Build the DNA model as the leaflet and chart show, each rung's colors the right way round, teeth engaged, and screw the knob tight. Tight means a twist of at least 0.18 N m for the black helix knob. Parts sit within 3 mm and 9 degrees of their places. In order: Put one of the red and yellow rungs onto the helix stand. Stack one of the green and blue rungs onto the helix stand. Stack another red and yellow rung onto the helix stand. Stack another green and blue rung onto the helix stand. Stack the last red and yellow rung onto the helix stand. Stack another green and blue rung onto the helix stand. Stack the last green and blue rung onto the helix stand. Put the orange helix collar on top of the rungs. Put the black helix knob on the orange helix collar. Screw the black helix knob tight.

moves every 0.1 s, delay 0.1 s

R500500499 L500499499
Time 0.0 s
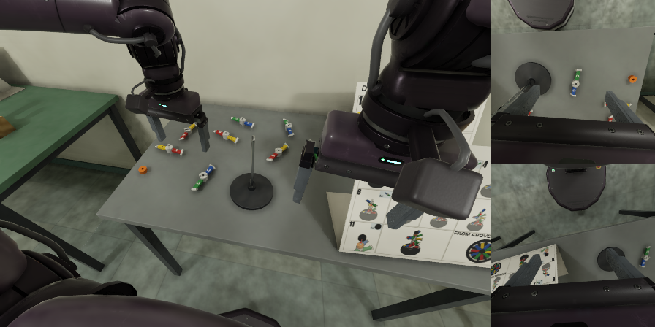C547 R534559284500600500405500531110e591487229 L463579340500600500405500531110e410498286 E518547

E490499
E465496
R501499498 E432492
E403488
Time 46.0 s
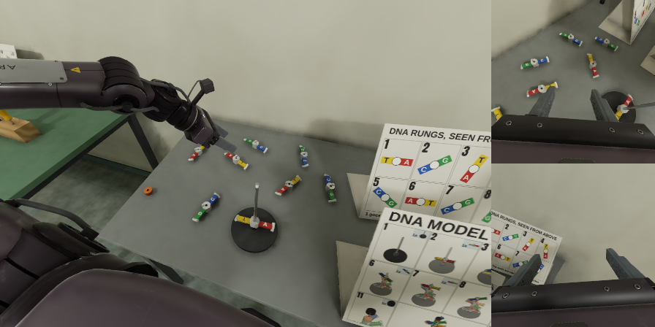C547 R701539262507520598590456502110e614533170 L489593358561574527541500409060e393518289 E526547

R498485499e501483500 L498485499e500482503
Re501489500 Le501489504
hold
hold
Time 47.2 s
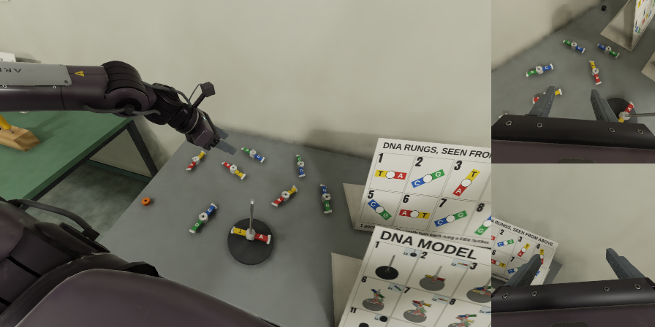C547 R701540263507519598590456502110e614533169 L489595358561574528541500409060e393518289 E526547

B526500500
B512500500
hold
hold
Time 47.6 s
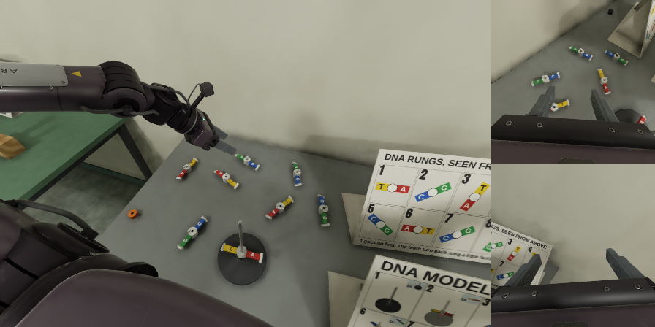C547 R700541261507520598590457502110e613532167 L488595356561575527541500409060e391518287 E526547

hold
hold
hold
hold
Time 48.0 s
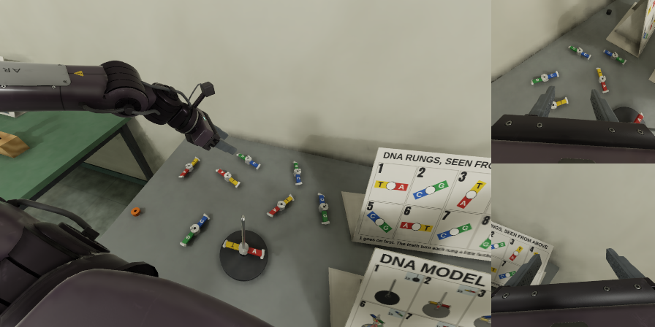C547 R701540263507520598590456502110e615533170 L489595358561574527541500409060e393518290 E526547

hold
hold
hold
hold
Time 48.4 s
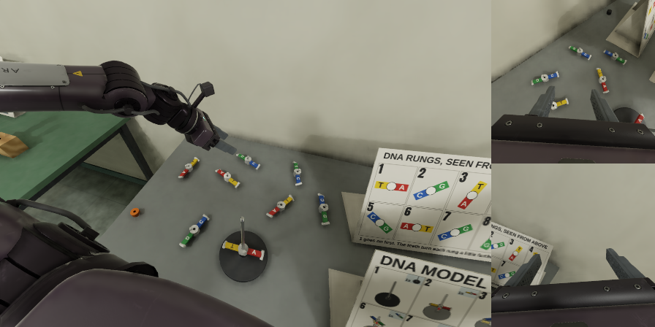C547 R701540262507520598590456502110e615533170 L489595358561574528541500409060e393518289 E526547

Le495513503
Le489528505
Le487535506
Le490536507
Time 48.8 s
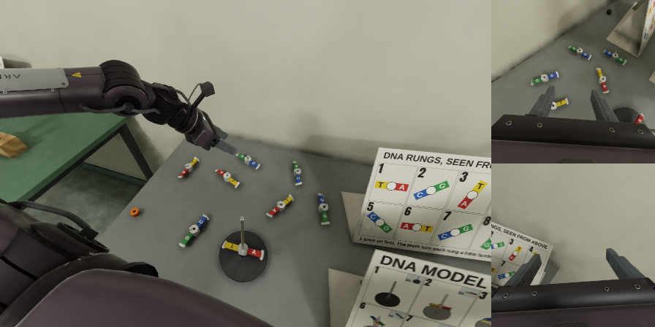C547 R701540262507520598590456502110e614533170 L489595357561574527541500409060e390524290 E526547

R498499499 Le492537507
Le495537507
Le497537507
Le498533506
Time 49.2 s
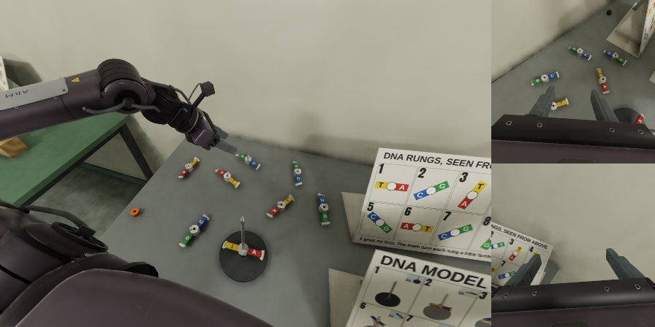C547 R701540262507520598590456502110e615533170 L489595358561574527541500409060e386540293 E526547

Le501523505
hold
hold
Le501505502
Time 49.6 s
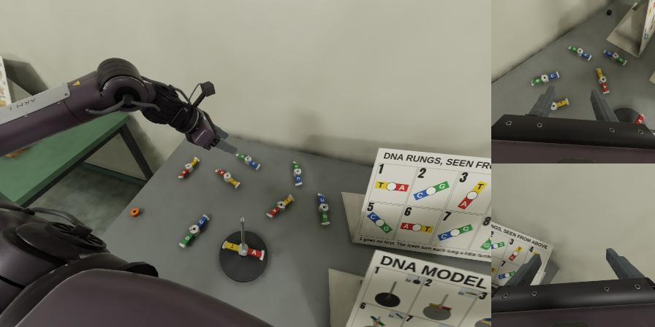C547 R701541262507520598590456502110e615533170 L489595358561574527541500409060e386550294 E526547

hold
hold
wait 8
Le500501501
hold
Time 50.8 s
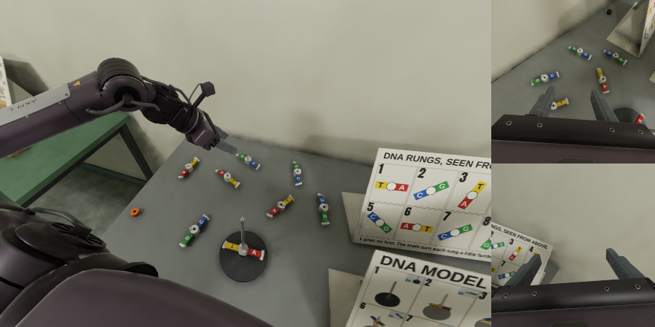C547 R701541262507520598590456502110e615533170 L489595358561574527541500409060e386551295 E526547

hold
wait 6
L505500502500496500500e507525512
L514501505500492500500e513528521
L526502509500487500500e522518531
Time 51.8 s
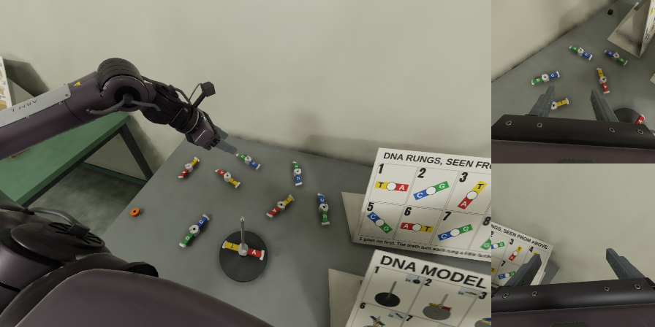C547 R701541262507520598590456502110e615533170 L490595358560574529543500410060e387554296 E526547

L534504513500482501500e528505538
L540505515500479501500e536491544
L543507516501478501500e542474546
Re501502501 L544509517501476502500e550448545
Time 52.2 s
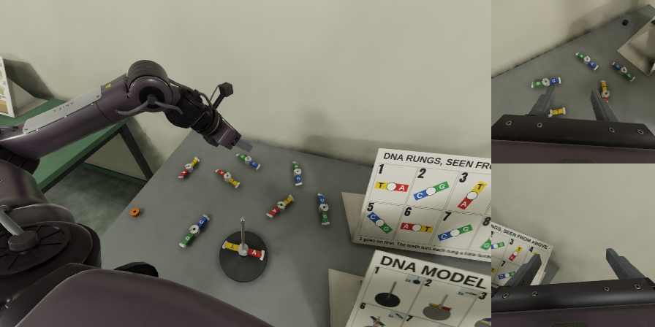C547 R701541262507520598590456502110e615533170 L500597362554575538559498419060e396558307 E526547

L543510519501475502500e561451545
L542513522502473502500e570462543
L538514519502476502500e569481533
L535517511500481500500e566494524
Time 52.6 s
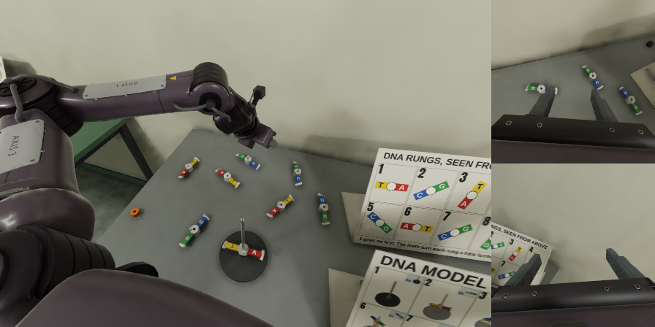C547 R701540262507520598590456502110e615533170 L518601369539575553581500442060e417544324 E526547

L534518509500482500500e567497517
L533520510500483500500e566501511
L533524509500483500500e566508505
L531529508500484500500e563514500
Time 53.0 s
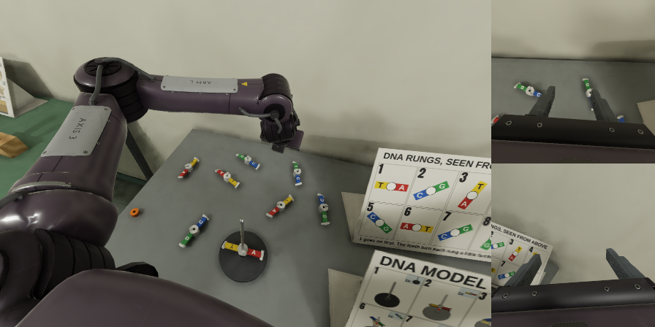C547 R701541262507520598590456502110e614533169 L533609374522576562594500466060e445542332 E526547

L529531506500486499500
L524528504500488499500
L518524503500490500500
L512518502500493500500
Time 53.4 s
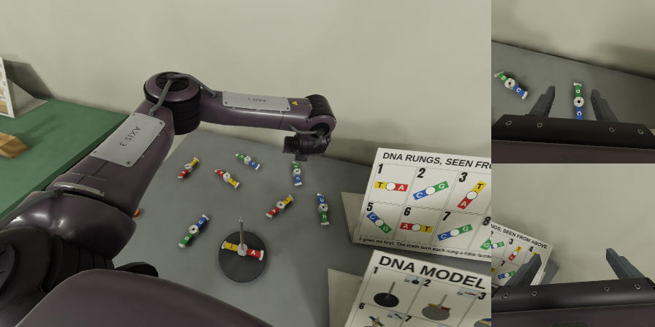C547 R700541262507520598590456502110e613533169 L546621378508575565599500487060e469548330 E526547

L508512501500496500500
L504506500500498499500
hold
hold
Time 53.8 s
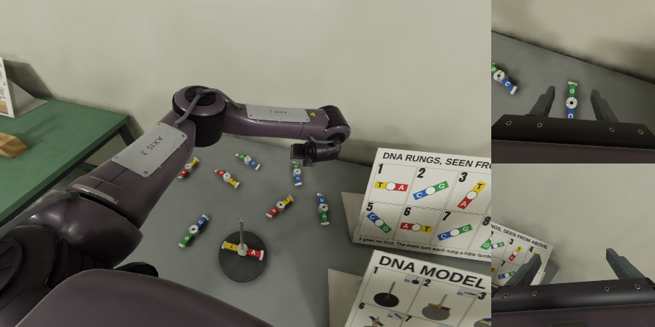C547 R700541262507520598590456502110e613533169 L551627379503575566600500495060e477552328 E526547

L498504499
L498509499
L499514499
L499517499
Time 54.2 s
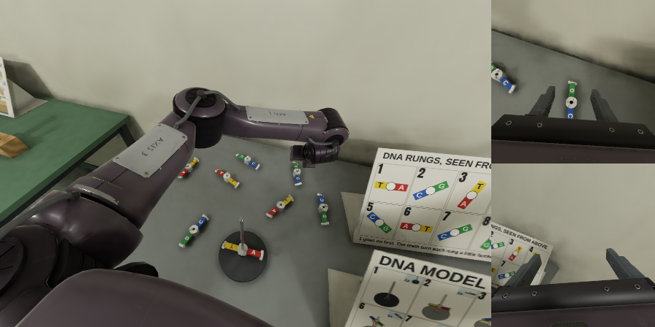C547 R700541262507520598590456502110e614533169 L551629379503575566600500495060e477553328 E526547

L499519499
L498519499
L499519499500500500500
L499519499
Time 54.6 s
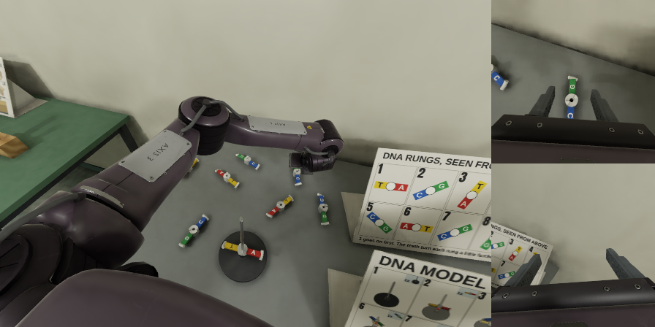C547 R700541262507520598590456502110e614533169 L551638379503575566600500495060e479557327 E526547

L499519499
L499518499
L499516499
L498513499
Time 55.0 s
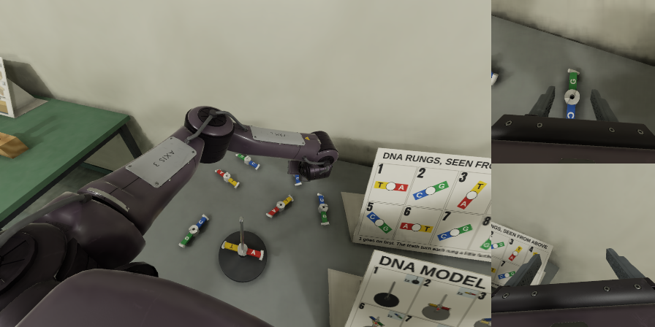C547 R700541262507520598590456502110e614533169 L551646379503575566600500495060e480562326 E526547

L498510499
L499506500
L499503499
hold
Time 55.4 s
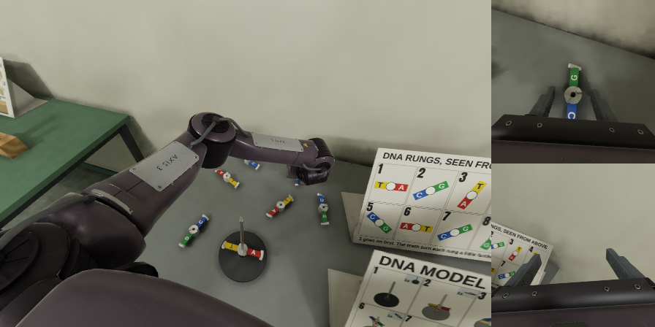C547 R700541262507520598590456502110e614533169 L551651379503575566600500495060e481565325 E526547

hold
L499499500500500500460
L499499500500500500460
L499499499500500500460
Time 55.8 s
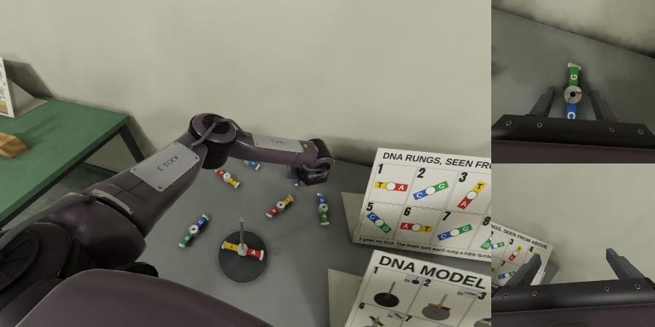C547 R700541262507520598590456502110e614533169 L551652379503575566600500495060e481565325 E526547

hold
L499499499500500500460
L498499499500500500464
hold
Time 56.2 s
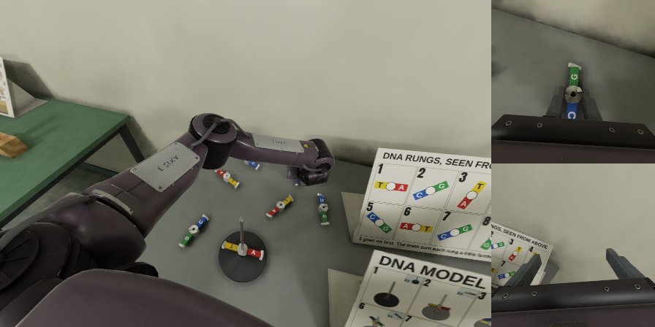C547 R700541262507520598590456502110e614533169 L551652379503575566600500495027e481565325 E526547

hold
L499499500
hold
hold
hold
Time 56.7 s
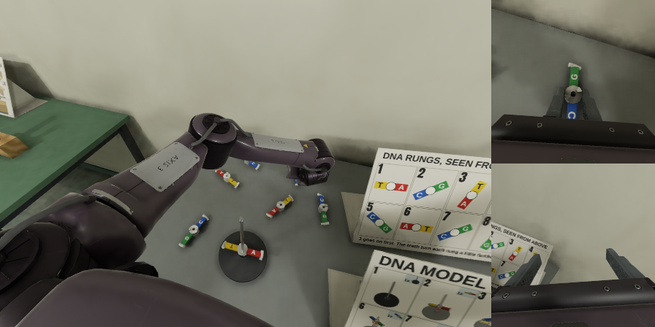C547 R700541262507520598590456502110e614533169 L551651379503575566600500495027e481565325 E526547

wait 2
L499490500
L498479500
L498468499
L497460499
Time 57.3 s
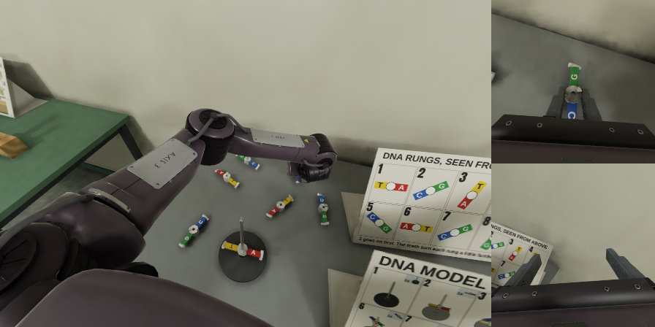C547 R700541262507520598590456502110e613533169 L551646379503575566600500495027e480563326 E526547

L496457497500502500500e493476505
L494458494500505500500
L492459491500507500500
L490460489500510500500
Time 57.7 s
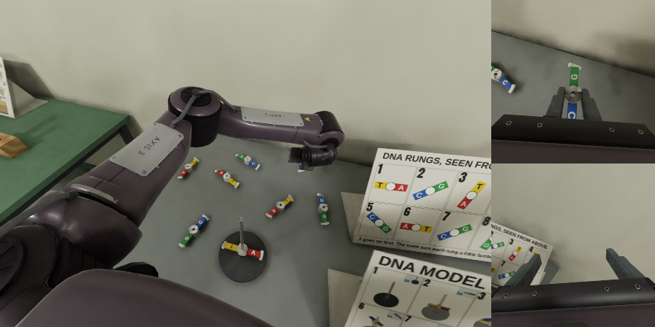C547 R700541262507520598590456502110e613533169 L549628377507575566599500490027e475553329 E526547

L490461486500512500500
L490462483500514500500
L489464480500515500500
L488467478499516500500
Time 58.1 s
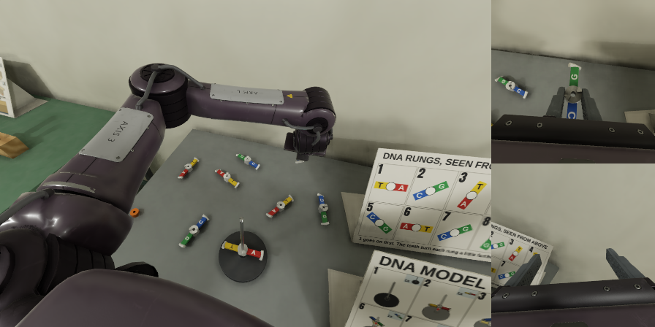C547 R700541262507520598590456502110e614533169 L546611370519575563596500471027e462544331 E526547

L488471476499517500500
L489474475500517500500
L489477474500517500500
L490479473500517500500e471492495
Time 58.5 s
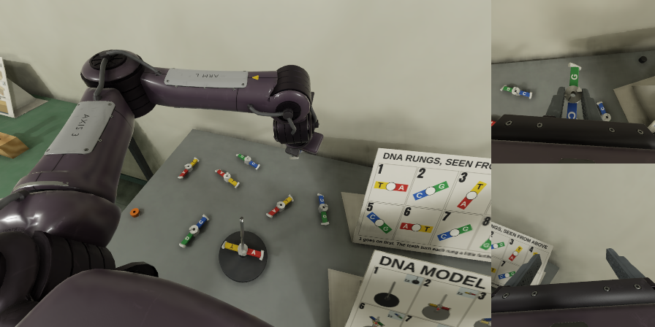C547 R700541262507520598590456502110e614533169 L541599360534575556585500448027e446539331 E526547

L490481472500517500500
L489482471499518500500
L489485471499518500500
L489488472500517500500
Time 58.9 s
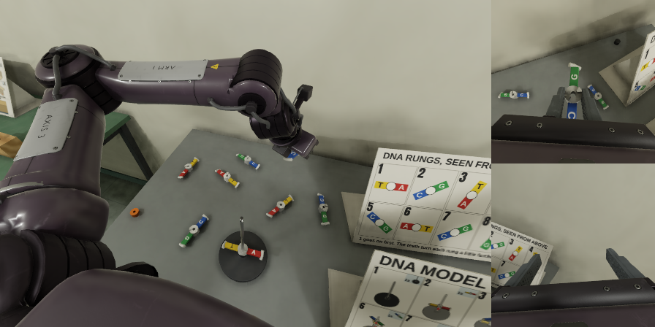C547 R701541262507520598590456502110e614533169 L537590348548575545569500427027e433536329 E526547

L489491471500517500500
L490492471499517500500
L491494474499515500500
L492497478500512500500
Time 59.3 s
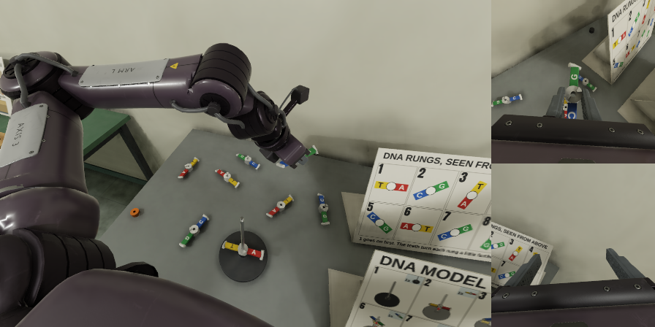C547 R701541262507520598590456502110e614533169 L533586335558575532548500412027e422538325 E526547

L494499483500509500500
L495500489500506500500
L497500494499504500500
L498499498
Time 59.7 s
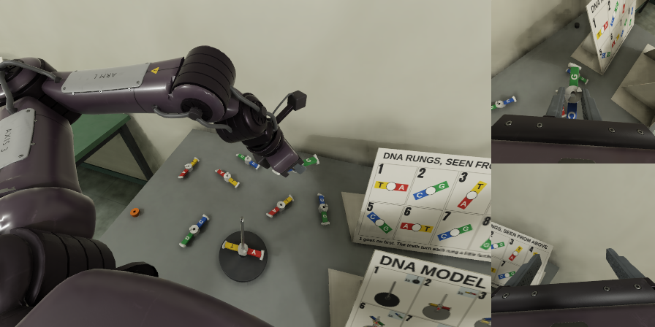C547 R701541262507520598590456502110e614533170 L532586329561576524537500407027e417539323 E526547

hold
hold
B497503500
B489510500
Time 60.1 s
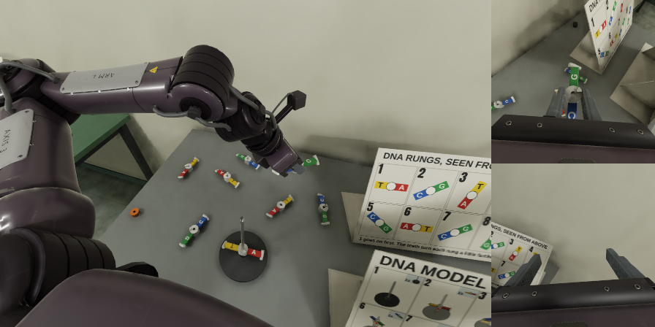C547 R701541262507520598590456502110e614533169 L531586329561576523536500407027e416539323 E526547

B478520500
B469530500
B462536500
B459539499
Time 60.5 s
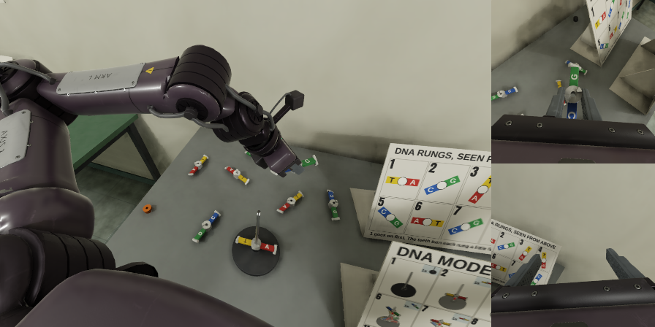C547 R700541262507520598590456502110e615533170 L530586328561576523536500407027e416539323 E526547

B460537499
L503501501500500500500 B465532500
B474524500
B485514500
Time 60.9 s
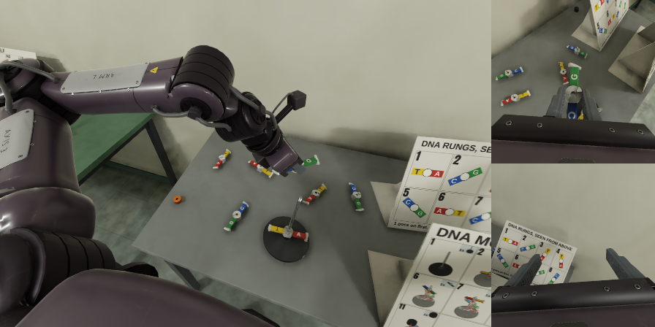C547 R701540262507520598590456502110e618533171 L532586329562575524536500407027e419539324 E526547

hold
hold
hold
hold
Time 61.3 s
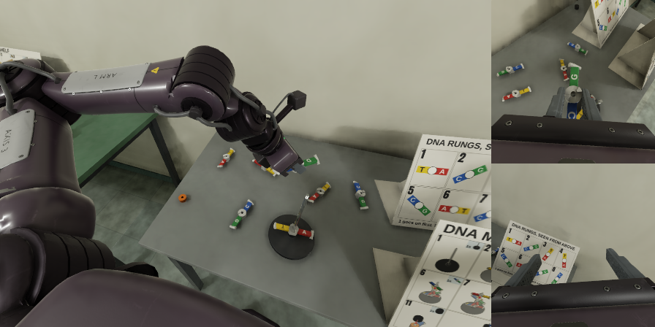C547 R701541263507520598590456502110e614533170 L532586329561576523536500407027e416539323 E526547

hold
L495498498
hold
hold
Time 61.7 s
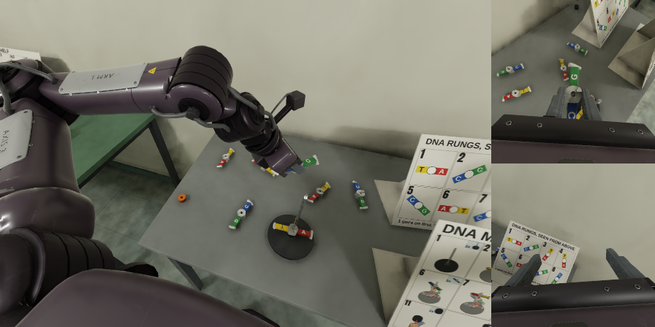C547 R701540262507520598590456502110e615533170 L531586329561575524536500407027e416539323 E526547

hold
hold
L499499493
L500500486
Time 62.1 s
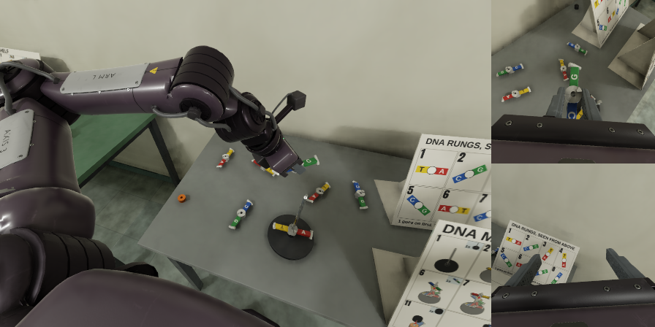C547 R701541262507520598590456502110e614533169 L531586328561576523536500407027e416539322 E526547

L504504479
L507507475
L508509477
L507509482
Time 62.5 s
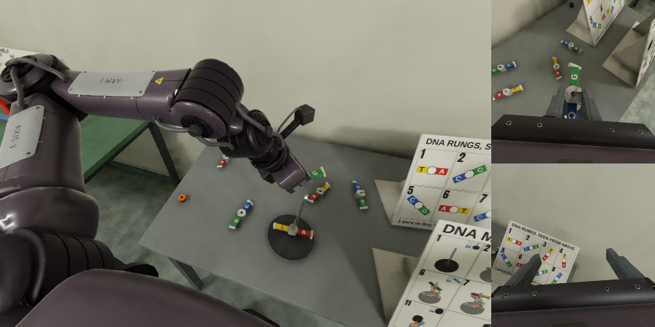C547 R701541262507520598590456502110e614533170 L534588319561575524536500407027e420538325 E526547

L505508488
L503507493
L501504496
hold
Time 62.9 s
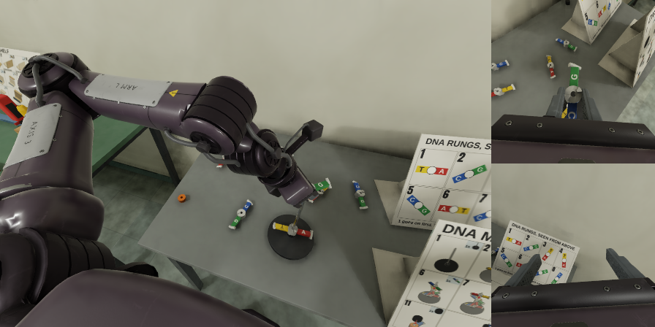C547 R701541262507520598590456502110e614533170 L537592315561576523536500407027e426538327 E526547

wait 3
L498500500
L498500499500499500500
L498501499
hold
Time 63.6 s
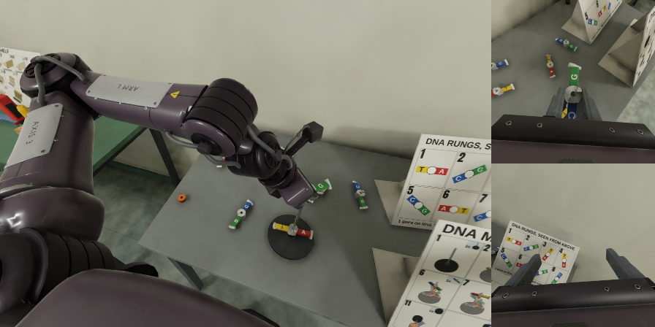C547 R701541262507520598590456502110e614533170 L537592315561576524537500407027e427538327 E526547

L498501500
L498502500
L499502499
L499503499
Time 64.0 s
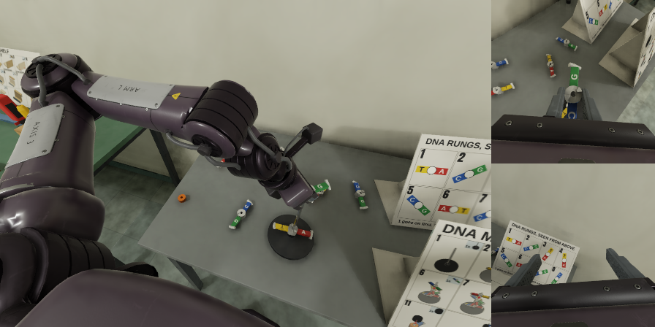C547 R701541262507520598590456502110e614533170 L537593315561576524537500407027e426539327 E526547

L499504499
L499504500
L498504500
L498503500
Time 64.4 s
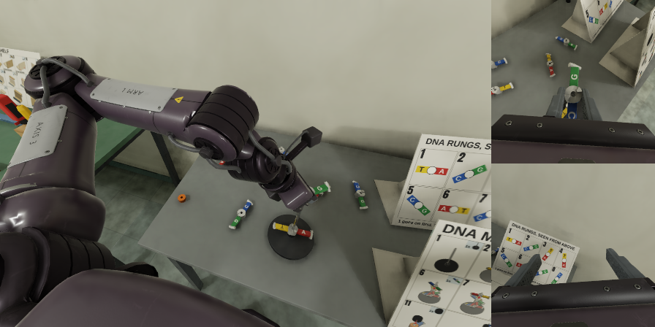C547 R701541262507520598590456502110e614533170 L537595315561576524537500407027e427540328 E526547

hold
L499500499
hold
hold
hold
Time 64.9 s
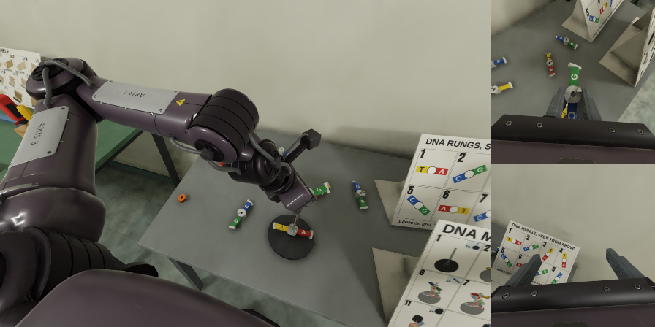C547 R701541262507520598590456502110e614533170 L537596315561576524537500407027e427540328 E526547

hold
L498500499
L498501499
hold
L499501500
L499502500
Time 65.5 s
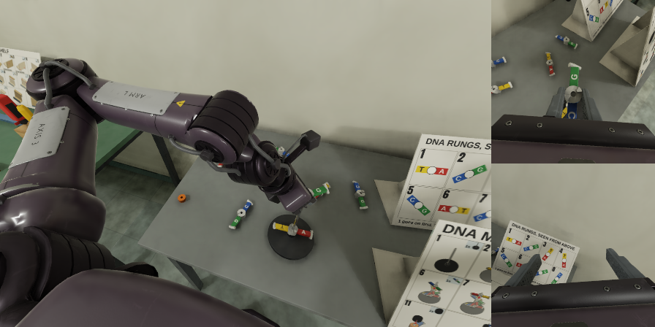C547 R701541262507520598590456502110e614533170 L537596315561576524537500407027e427541328 E526547

L499503499
L498503499
L498505499
L498507499
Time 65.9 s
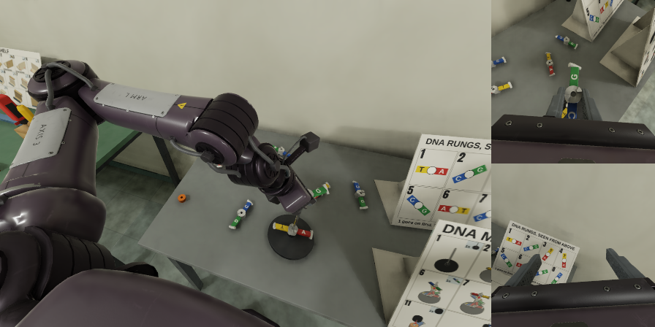C547 R701541262507520598590456502110e614533170 L537597315561575524537500407027e427541328 E526547

L498499499
hold
L500499500500500500500
hold
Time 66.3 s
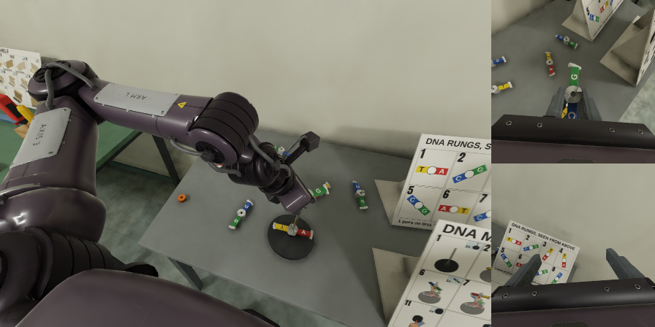C547 R701541262507520598590456502110e614533170 L537597315561576524537500407027e427541328 E526547

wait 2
L498499499
hold
L498499499
hold
L498500499
hold
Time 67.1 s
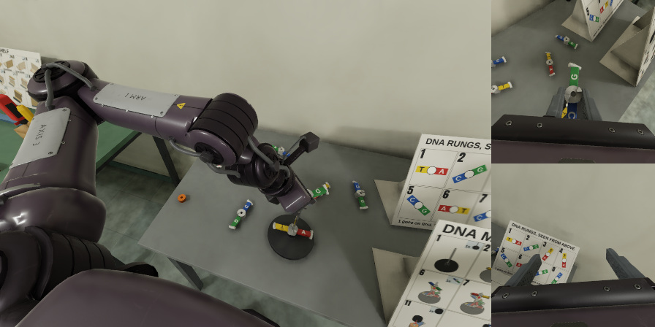C547 R701541262507520598590456502110e614533170 L537597314561575524537500407027e427541328 E526547

L499502499
L499503499
L498505499
L498505499
L498505499
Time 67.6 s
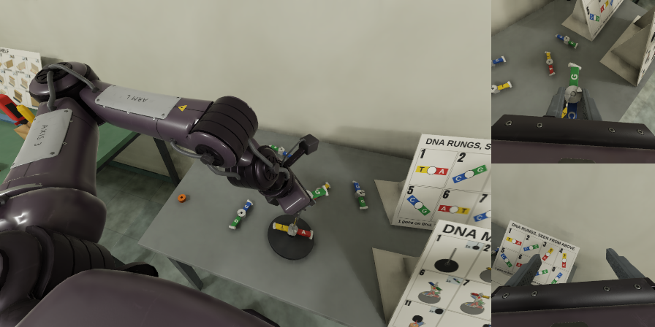C547 R701541262507520598590456502110e614533169 L537599314561575524537500407027e426542328 E526547

L498505499
L498505499
L498505499
L498505499
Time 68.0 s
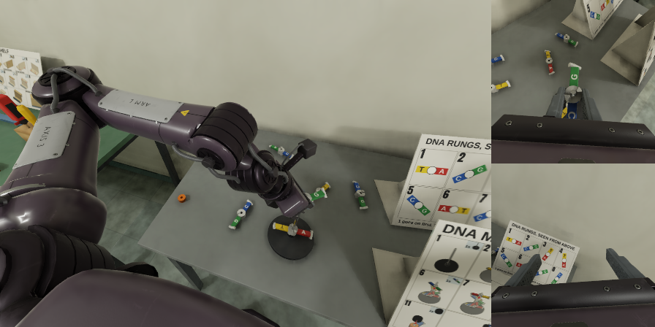C547 R701541262507520598590456502110e614533169 L537601314561575524537500407027e426544328 E526547

L498505499
L498505499
L498505499
L498505499
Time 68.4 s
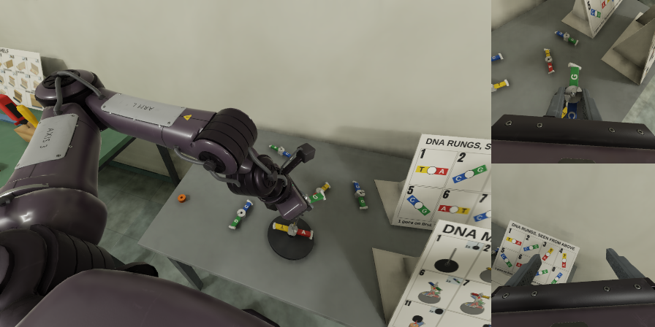C547 R701541262507520598590456502110e614533169 L537604314561575524537500407027e426545328 E526547

L498505499
L498505499
L498505499
L498505499
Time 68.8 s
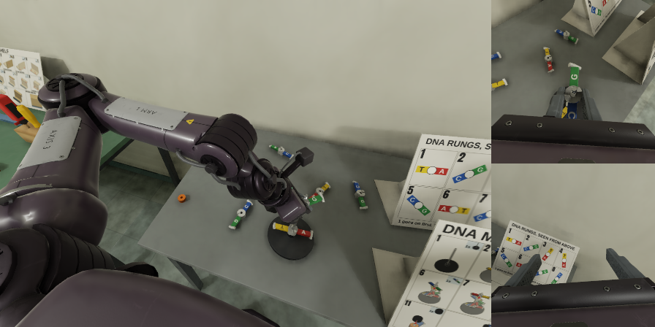C547 R701541262507520598590456502110e614533169 L537606314561575524537500407027e426547328 E526547

L499505499
L499505499
L499505499
L498505499
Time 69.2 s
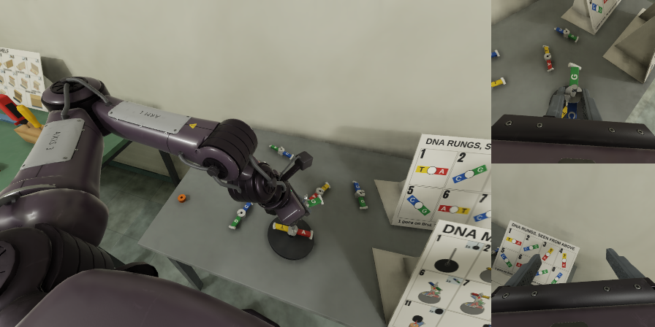C547 R701541262507520598590456502110e614533169 L537609314561575524537500407027e426548328 E526547

L498505499
L498505499
L498505499
L498505499
